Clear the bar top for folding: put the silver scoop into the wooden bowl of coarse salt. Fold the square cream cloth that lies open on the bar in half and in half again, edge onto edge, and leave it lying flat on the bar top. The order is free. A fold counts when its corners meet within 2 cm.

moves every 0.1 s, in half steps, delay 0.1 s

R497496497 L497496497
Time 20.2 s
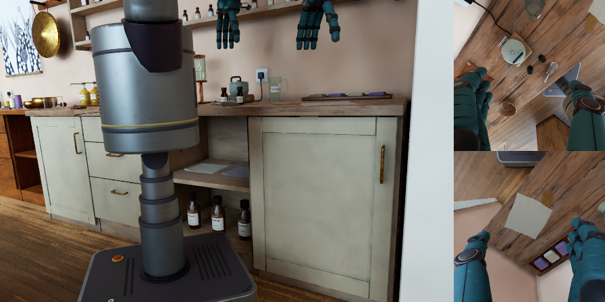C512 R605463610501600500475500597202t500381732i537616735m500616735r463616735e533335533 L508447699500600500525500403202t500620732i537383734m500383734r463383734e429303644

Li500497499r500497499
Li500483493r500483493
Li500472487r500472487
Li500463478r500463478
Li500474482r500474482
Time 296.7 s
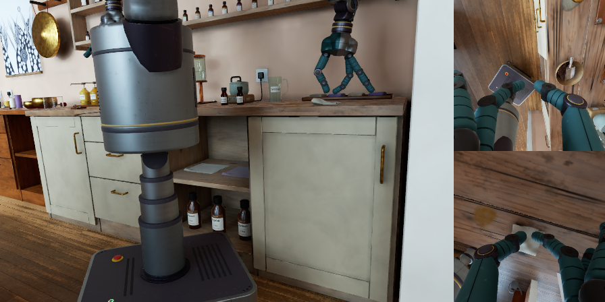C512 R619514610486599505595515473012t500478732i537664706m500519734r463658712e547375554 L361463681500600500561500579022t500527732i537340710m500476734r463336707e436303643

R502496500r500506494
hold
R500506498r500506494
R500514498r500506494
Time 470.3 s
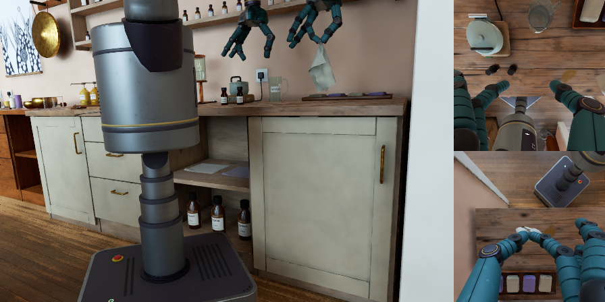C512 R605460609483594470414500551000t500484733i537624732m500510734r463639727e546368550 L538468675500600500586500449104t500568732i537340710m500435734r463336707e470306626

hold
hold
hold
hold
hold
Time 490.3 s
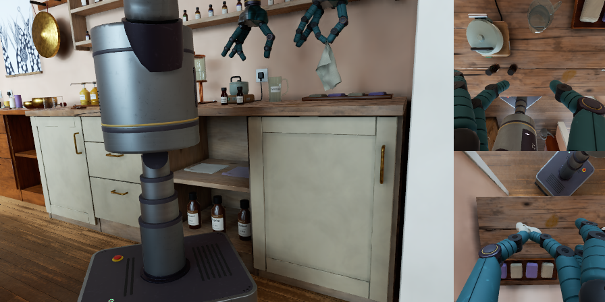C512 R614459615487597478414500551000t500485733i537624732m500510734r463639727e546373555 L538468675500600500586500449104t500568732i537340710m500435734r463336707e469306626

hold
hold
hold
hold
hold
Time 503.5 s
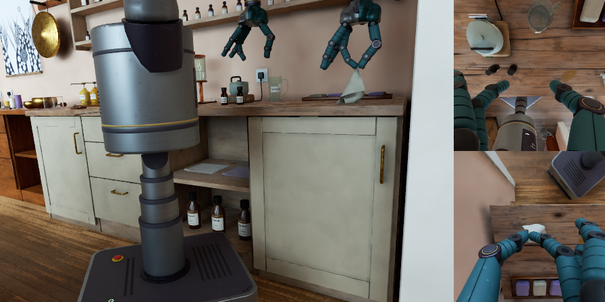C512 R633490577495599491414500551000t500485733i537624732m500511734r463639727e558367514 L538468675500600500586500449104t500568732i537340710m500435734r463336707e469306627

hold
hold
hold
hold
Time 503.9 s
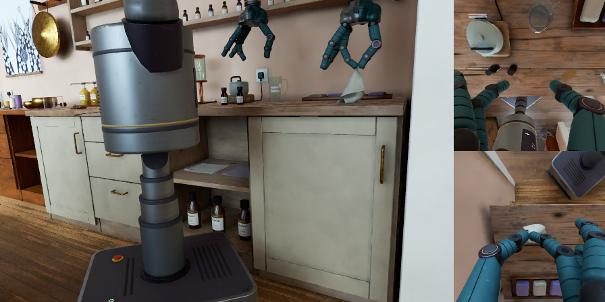C512 R633490577495599491414500551000t500485733i537624732m500511734r463639727e558367514 L538468675500600500586500449104t500568732i537340710m500435734r463336707e469306627

hold
hold
hold
hold
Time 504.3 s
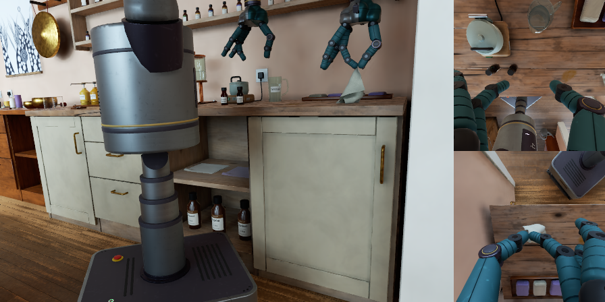C512 R633490577495599491414500551000t500485733i537624732m500511734r463639727e558367514 L538468675500600500586500449104t500568732i537340710m500435734r463336707e469306627

hold
hold
hold
hold
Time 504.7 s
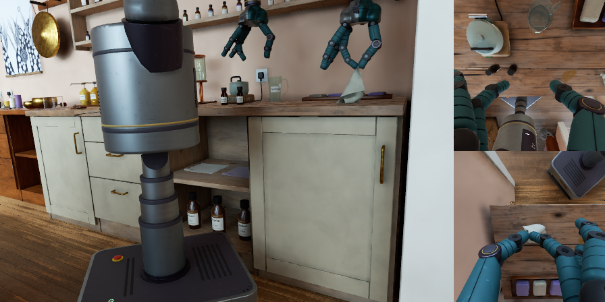C512 R633490577495599491414500551000t500485733i537624732m500511734r463639727e558367514 L538468675500600500586500449104t500568732i537340710m500435734r463336707e469306627

hold
hold
hold
hold
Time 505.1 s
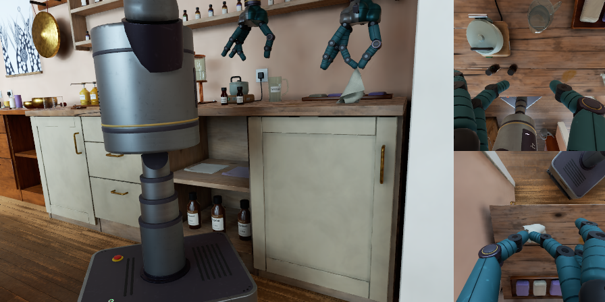C512 R633490577495599491414500551000t500485733i537624732m500511734r463639727e558367514 L538468675500600500586500449104t500568732i537340710m500435734r463336707e469306627

hold
hold
hold
hold
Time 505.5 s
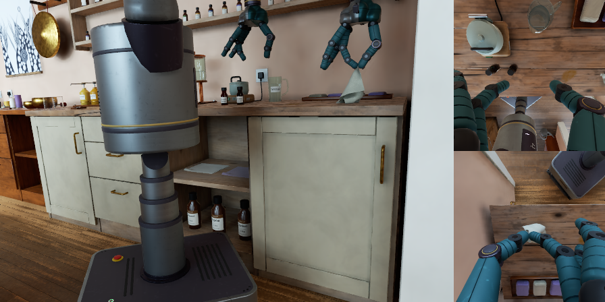C512 R633490577495599491414500551000t500485733i537624732m500511734r463639727e558367514 L538468675500600500586500449104t500568732i537340710m500435734r463336707e469306627

hold
hold
hold
hold
hold
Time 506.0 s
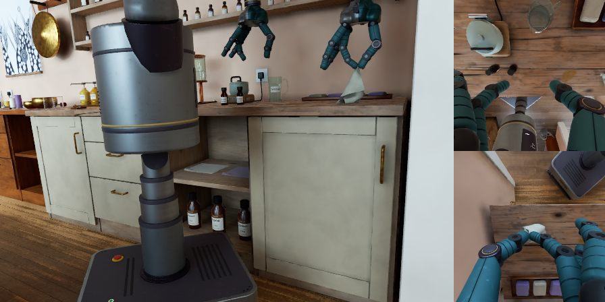C512 R633490577495599491414500551000t500485733i537624732m500511734r463639727e558367514 L538468675500600500586500449104t500568732i537340710m500435734r463336707e469306627

hold
hold
hold
hold
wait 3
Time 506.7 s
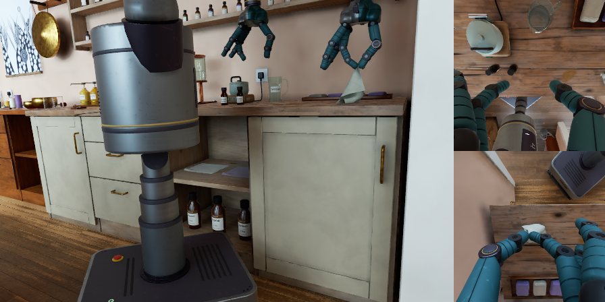C512 R633490576495599491414500551000t500485733i537624732m500511734r463639727e558367514 L538468675500600500586500449104t500568732i537340710m500435734r463336707e469306627

hold
hold
hold
hold
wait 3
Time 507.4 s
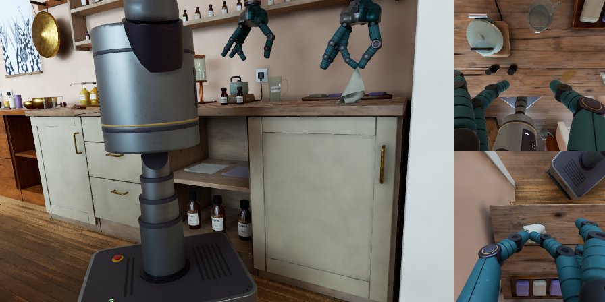C512 R633490577495599491414500551000t500485733i537624732m500511734r463639727e558367514 L538468675500600500586500449104t500568732i537340710m500435734r463336707e469306627

hold
hold
hold
hold
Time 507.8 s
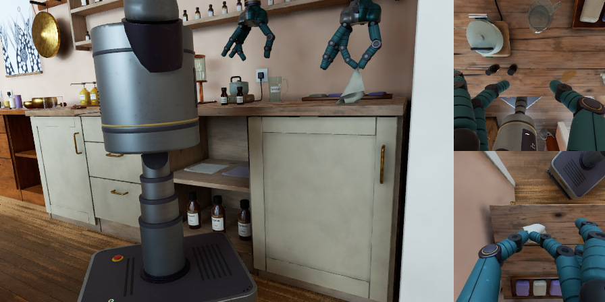C512 R633490577495599491414500551000t500485733i537624732m500511734r463639727e558367514 L538468675500600500586500449104t500568732i537340710m500435734r463336707e469306627

hold
hold
hold
hold
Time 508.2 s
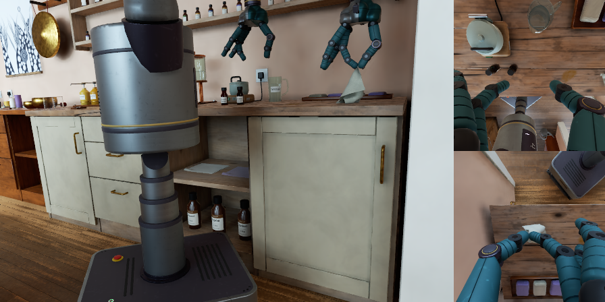C512 R633490577495599491414500551000t500485733i537624732m500511734r463639727e558367514 L538468675500600500586500449104t500568732i537340710m500435734r463336707e469306627

hold
hold
hold
hold
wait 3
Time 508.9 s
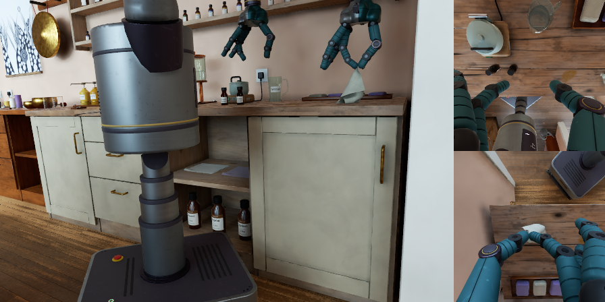C512 R633490577495599491414500551000t500485733i537624732m500511734r463639727e558367514 L538468675500600500586500449104t500568732i537340710m500435734r463336707e469306627

hold
hold
hold
hold
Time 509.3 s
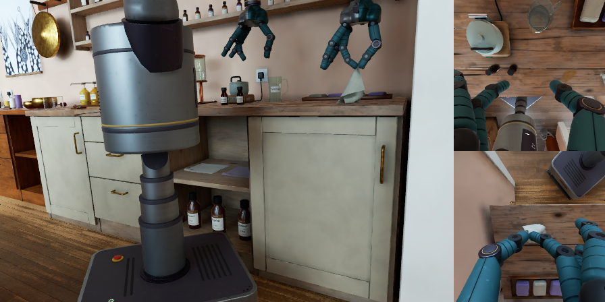C512 R633490577495599491414500551000t500485733i537624732m500510734r463639727e558367514 L538468675500600500586500449104t500568732i537340710m500435734r463336707e469306627

hold
hold
hold
hold
hold
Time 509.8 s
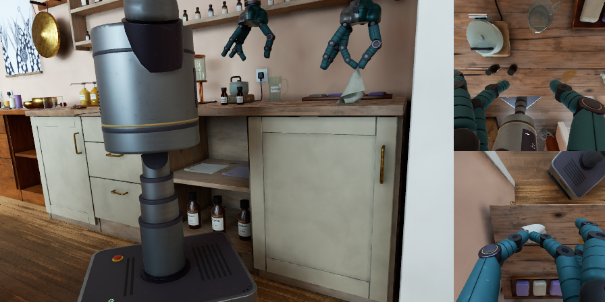C512 R633490577495599491414500551000t500485733i537624732m500510734r463639727e558367514 L538468675500600500586500449104t500568732i537340710m500435734r463336707e469306627

hold
hold
hold
hold
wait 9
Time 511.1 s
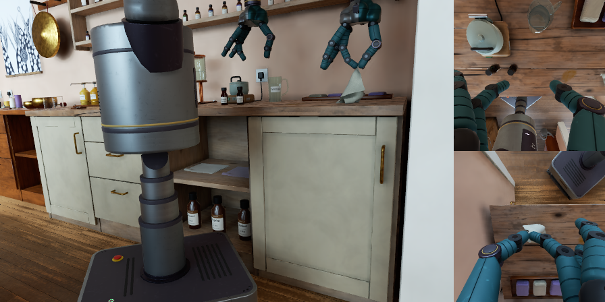C512 R633490577495599491414500551000t500484733i537624732m500510734r463639727e558367514 L538468675500600500586500449104t500568732i537340710m500435734r463336707e469306627

hold
hold
hold
hold
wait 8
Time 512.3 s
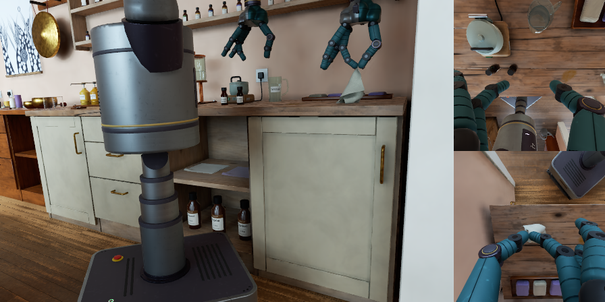C512 R633490577495599491414500551000t500484733i537624732m500510734r463639727e558367514 L538468675500600500586500449104t500568732i537340710m500435734r463336707e469306627

hold
hold
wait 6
R493476508498500502500 L506500489499506496500t500495499i500496496m500505500
R488454519497500505500 L514506480498514490500t500490499m500511500
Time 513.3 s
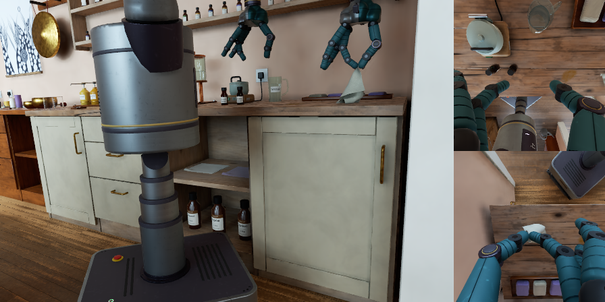C512 R633488577494599491414499551000t500484733i537624732m500510734r463639727e557366515 L539468675501600500585499447103t500567732i537340710m500436734r463336707e469306627

R484440528497500505500 L519510473494520483500t500488500i500496496m500512500
R482442529497500505500 L524512470493524479500t500488500m500512500
R484442528495500507500 L526512468495524477500t500488500m500512500
R485444526495500507500 L529512465496524474500t500494500m500504500
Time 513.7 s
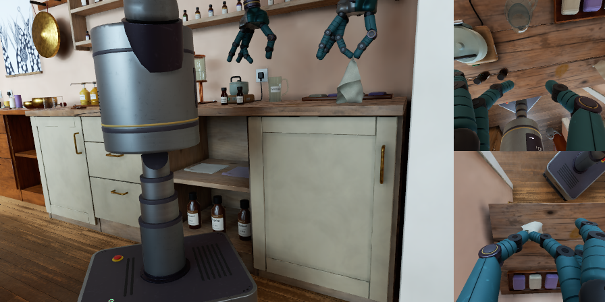C512 R630478583491599489414498551000t500484733i537624732m500510734r463639727e556365519 L544472670512599495576488436078t500555732i537341711m500449735r463336707e466306631

R483444526495500507500 L529512463496526474500t500493499i500497497m500511498r500503503
R481444527495500505500 L529512463496526474500t500498500i500495495m500502500r500499500
R480450529495500505500 L529512465496524472500t500498500m500502500
R479458527495500505500 L525512466498524472500t500487497i500497497m500517496r500503502
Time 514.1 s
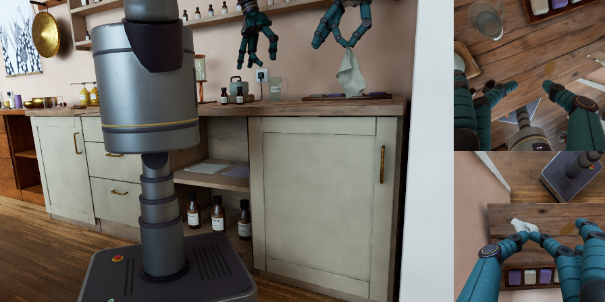C512 R627466589487598487414496551000t500484733i537624732m500510734r463639727e554365526 L552476662528596490558475423063t500548731i537342712m500457734r463336707e461307639

R482468522 L522510471499520476500t500499500i500494494m500501500r500501500e488518550
R487476515498500502500 L519508473500516480500t500495499i500494495m500506499r500499499
R488480511498500502500 L519506475500514482500t500503502m500491503
R488484511 L516506478500514482500t500502501i500494494
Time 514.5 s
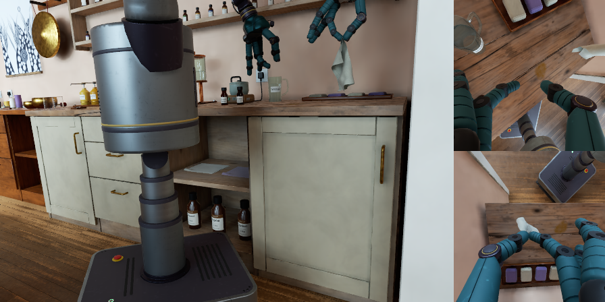C512 R624460594485598485414495551000t500484733i537624732m500510734r463639727e552365533 L557479656540590486542468415051t500543731i537341712m500464733r463342712e458310648

R487484513498500502500 L513504483498512484500i500496496r500494494
R486486511 L511506483499510486500m500498500
R488486509498500502500 L513506483501510485500r500495495
R489488507 L513506483501510485500r500496496
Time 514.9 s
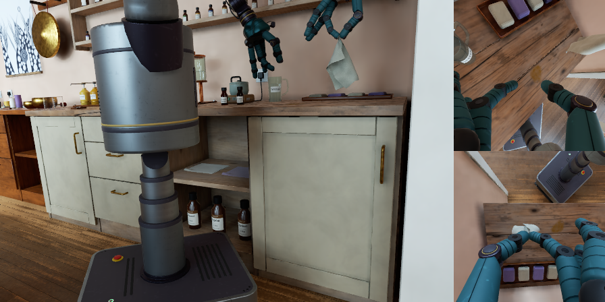C512 R621457597484597483414494551000t500484733i537624732m500510734r463639727e552366536 L561481653548586483530465411059t500545732i537336707m500458735r463341711e454315657

R490488508 L511504483501510485500r500496496
R488488509500500502500 L509506484499510486500
R488486509 L509506486499510486500r500496496
R488488509498500502500 L512506487501510485500r500496496
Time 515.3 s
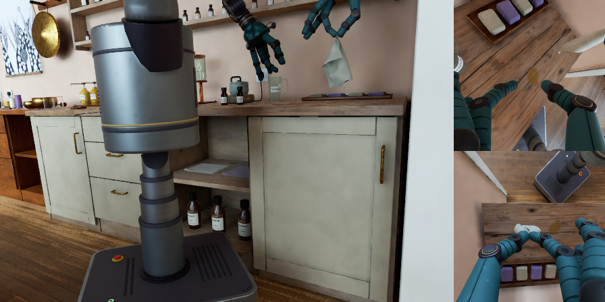C512 R619455600482597483414493551000t500484733i537624732m500510734r463639727e551366540 L564484649554581480519465408059t500545732i537336706m500457735r463342712e448324672

R488488509 L513508485501510485500r500496496
R488488509 L515510482500510484500r500496496
R488486511500500502500 L515510482502510483500r500496496
R485484514498500502500 L516510482504510481500r500496497
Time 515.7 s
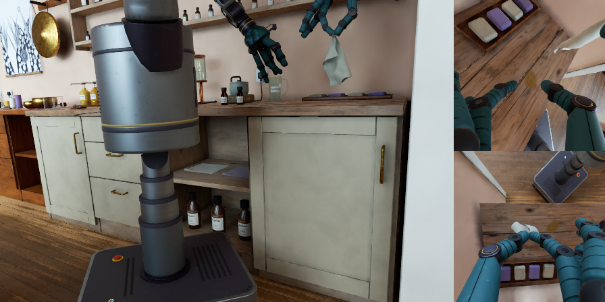C512 R617453602481597482414493551000t500484733i537624732m500510734r463639727e550367542 L567486646559577478510466407059t500545732i537336706m500457735r463345715e443334683

R481482516498500502500 L522516479505514476500
R480480521498500502500 L525522476504516472500
R480480521498500502500 L527526474505516468500r500494494e454670588
R480482519498500502500 L527528474507516466500r500494494e461674572
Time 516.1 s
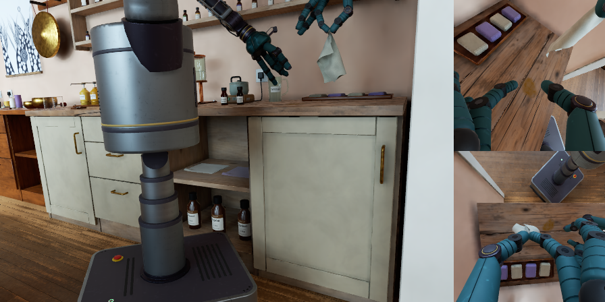C512 R614449607479596482414492551000t500484733i537624732m500510734r463639727e548369547 L572491642568569474494471405059t500545732i537336706m500457735r463342713e436356699

R485488507 L528528471509514465500r500494494
L526530472509514467500r500493494
R497498495 L526530470511512467500
L526532470512512469500r500494494
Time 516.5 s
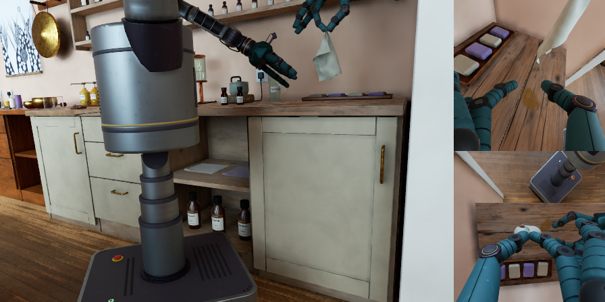C512 R612448609479596481415491551000t500484733i537624732m500510734r463639727e547370551 L580498636580552470474484405059t500545732i537336706m500457735r463339710e427398712

L525530474510510471500r500497497
L521526477508508474500r500497497
L516518480507504478500r500494494
R495496495 L511512485505502485500r500494495
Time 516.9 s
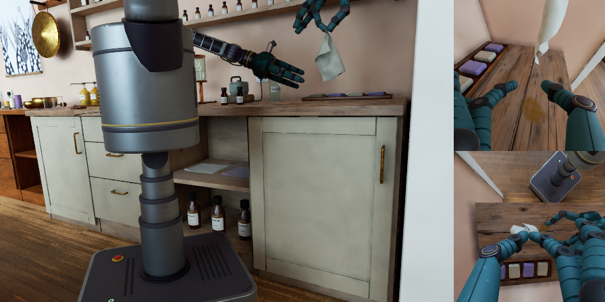C512 R612448610479596481415491551000t500484733i537624732m500510734r463639727e547370551 L585504631586539468466498406059t500545732i537336706m500457735r463340710e422427712

L504504489502500491500
Lr500496497
L498498498
Lr500501501
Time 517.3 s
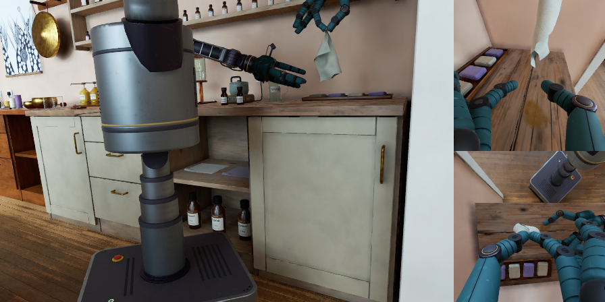C512 R612448609479596481415491551000t500484733i537624732m500510734r463639727e547370551 L586504630588536468465500406059t500545732i537336706m500457735r463338708e420433711

Lr500496497
Lr500496496
Lr500499499
Lr500499498
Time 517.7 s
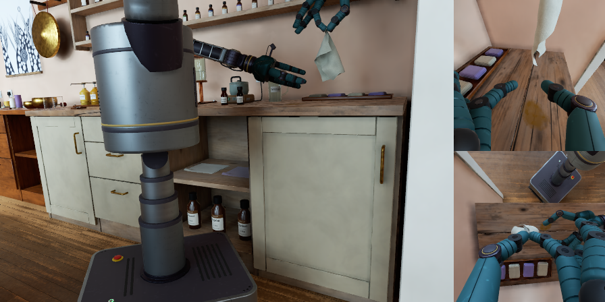C512 R612448609479596481415491551000t500484733i537624732m500510734r463639727e547370551 L586505630588536468466500406059t500545732i537336706m500457735r463338709e420433711

Lr500497497
Lr500495496
Lr500496496
hold
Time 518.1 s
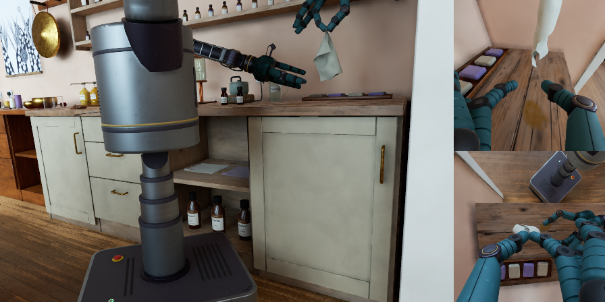C512 R612448609479596481415491551000t500484733i537624732m500510734r463639727e547370551 L586505630588536468466500406059t500545732i537336706m500457735r463337707e420433711

hold
R494498493
hold
R495496495
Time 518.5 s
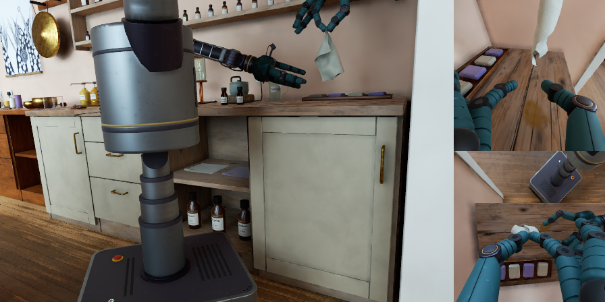C512 R612448609479596481415491551000t500484733i537624732m500510734r463639727e547369550 L586505630588536468466500406059t500545732i537336706m500457735r463336707e420433711

hold
R497496497
hold
hold
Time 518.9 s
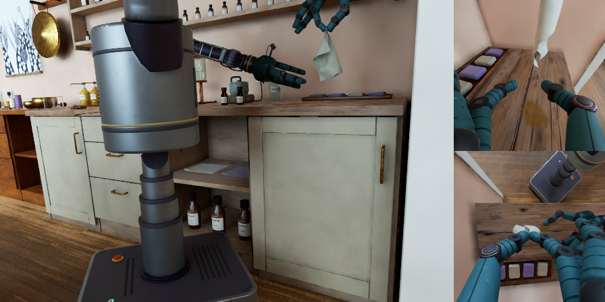C512 R612448609479596481415491551000t500484733i537624732m500510734r463639727e547370550 L586505630588536468466500406059t500545732i537336706m500457735r463336707e420433711

hold
hold
hold
hold
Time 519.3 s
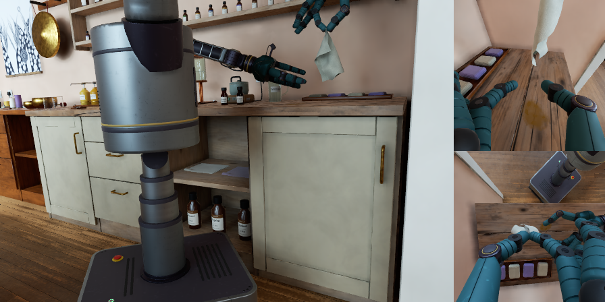C512 R612448609479596481415491551000t500484733i537624732m500510734r463639727e547370550 L586505630588536468466500406059t500545732i537336706m500457735r463336707e420433711

hold
hold
hold
hold
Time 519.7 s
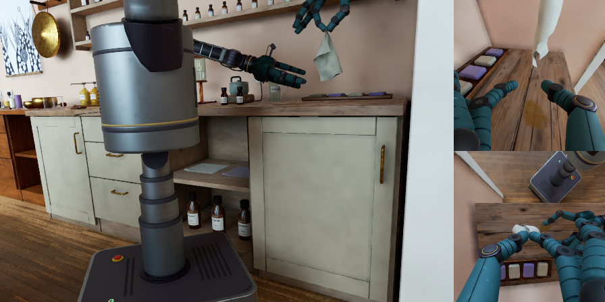C512 R612448609479596481415491551000t500484733i537624732m500510734r463639727e547370550 L586505630588536468466500406059t500545732i537336706m500457735r463336707e420433711

hold
hold
hold
hold
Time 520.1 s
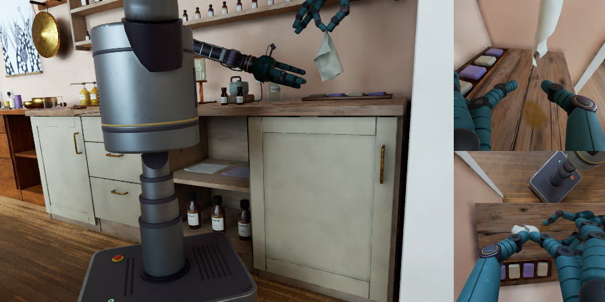C512 R612448609479596481415491551000t500484733i537624732m500510734r463639727e547370550 L586505630588536468466500406059t500545732i537336706m500457735r463336707e420433711

hold
hold
hold
hold
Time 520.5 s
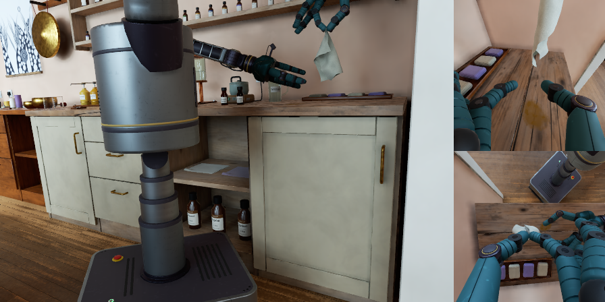C512 R612448609479596481415491551000t500484733i537624732m500510734r463639727e547370550 L586505630588536468466500406059t500545732i537336706m500457735r463336707e420433711

hold
hold
hold
hold
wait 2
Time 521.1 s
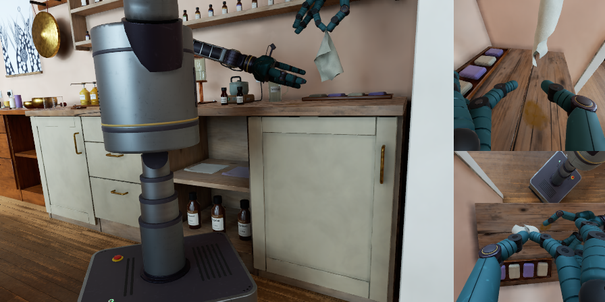C512 R612448609479596481415491551000t500484733i537624732m500510734r463639727e547370550 L586505630588536468466500406059t500545732i537336706m500457735r463336707e420433711

hold
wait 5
L510494490
L521492483
L528492479500502500500
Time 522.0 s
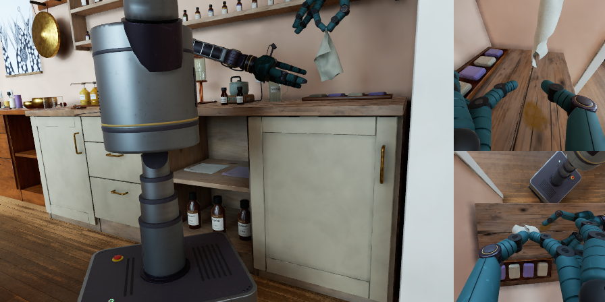C512 R612448609479596481415491551000t500484733i537624732m500510734r463639727e547370550 L588504629588536468465500406059t500545732i537336706m500457735r463336707e422433711

L526492480
L524490480
L522490481
L523490483
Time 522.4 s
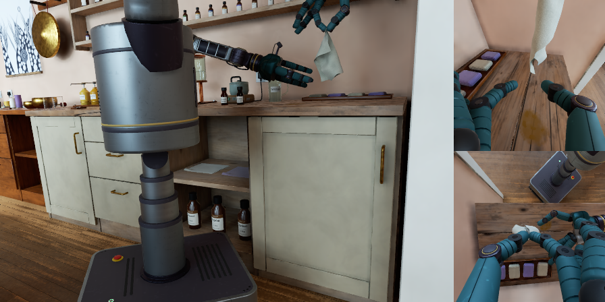C512 R612448609479596481415491551000t500484733i537624732m500510734r463639727e547369550 L594503626587536467464500407059t500545732i537336706m500457735r463336707e429433711

L519492484
L510494490
hold
hold
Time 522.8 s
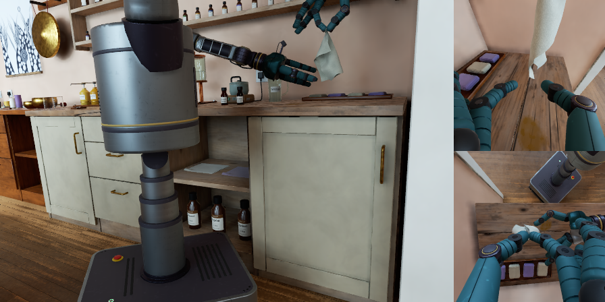C512 R612448609479596481415491551000t500484733i537624732m500510734r463639727e547369550 L597503623587536467465500406059t500545732i537336706m500457735r463336707e435432710

hold
hold
L499496496
hold
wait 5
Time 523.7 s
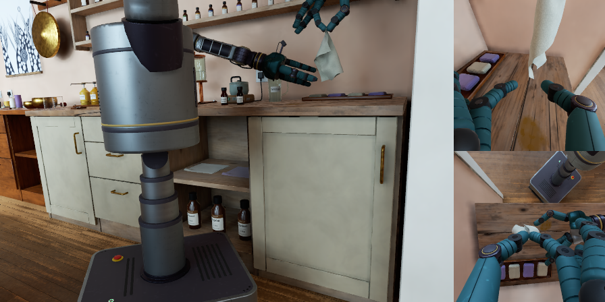C512 R612448609479596481415491551000t500484733i537624732m500510734r463639727e547369550 L597503623587536467465500406059t500545732i537336706m500457735r463336707e435432710

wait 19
L508496492
L520494487
L527494484
L525494484
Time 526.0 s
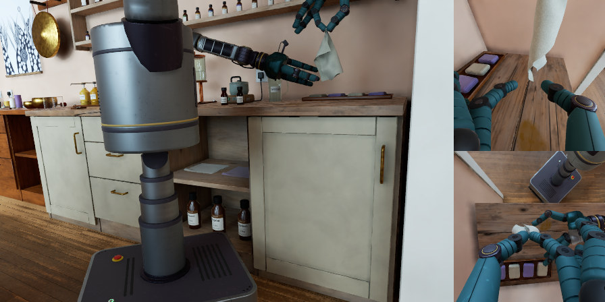C512 R612448609479596481415491551000t500484733i537624732m500510734r463639727e547369550 L600502622587536467465500406059t500545732i537336706m500457735r463336707e438433710

L523494485
L522494487
L521494485
L520494487
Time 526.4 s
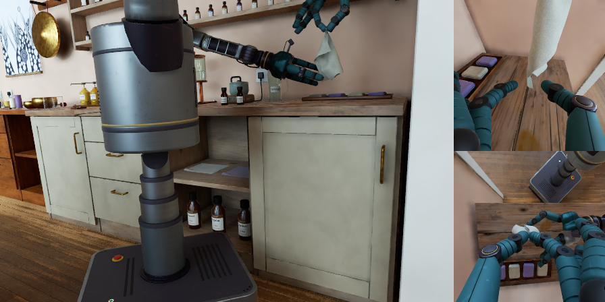C512 R612448609479596481415491551000t500484733i537624732m500510734r463639727e547369550 L606502619587536467464500407059t500545732i537336706m500457735r463336707e444432709

L510494492
L501496496
hold
L498496498t500498500m500503500
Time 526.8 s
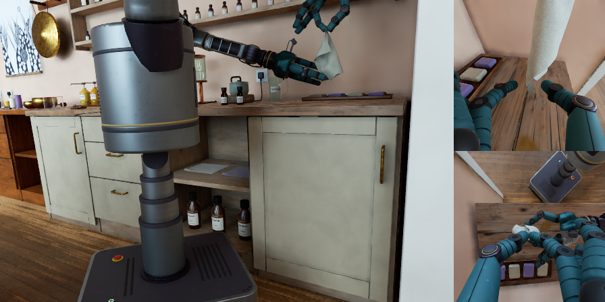C512 R612448609479596481415491551000t500484733i537624732m500510734r463639727e547369550 L608502618587536467465500406059t500545732i537336706m500457735r463336707e448432708

Lt500496500m500505500
Lt500496500m500505500
Lt500496500m500505500
Lt500496500m500505500
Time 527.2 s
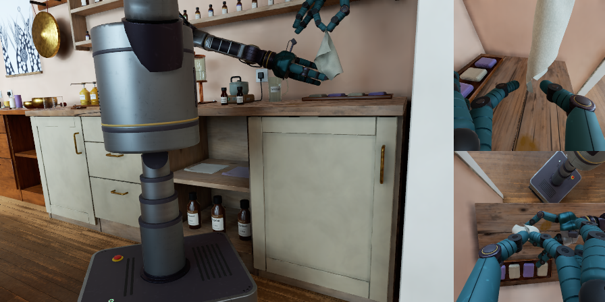C512 R612448609479596481415491551000t500484733i537624732m500510734r463639727e547369550 L608502618587536467465500406050t500541732i537336706m500463734r463336707e448432708

Lt500496500m500505500
Lt500496500m500505500
Lt500496500m500505500
Lt500496500m500505500
